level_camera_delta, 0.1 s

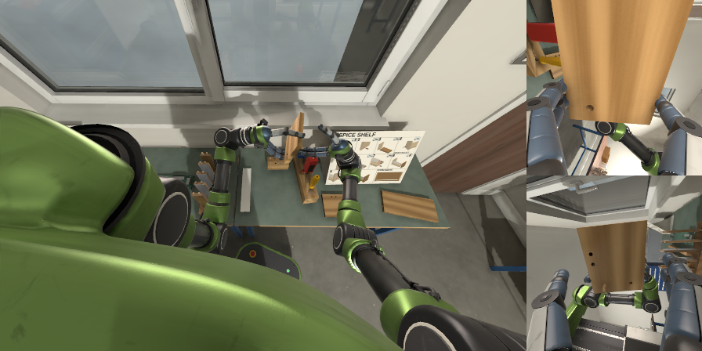R 180 519 423, -96 -26 14, -26 97 3, 126, tips 0 -75 146, 12 74 147, -12 74 147. L 101 499 384, 95 28 -14, 27 -96 -5, 113, tips 0 64 146, 12 -67 147, -12 -66 147. Base. Camera 893, 0 88 47, 100 0 0

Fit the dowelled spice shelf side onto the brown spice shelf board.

R499482500t500501500i500500500m500499500 L500482499500500500485t500454499i500541501m500541501 B500500500
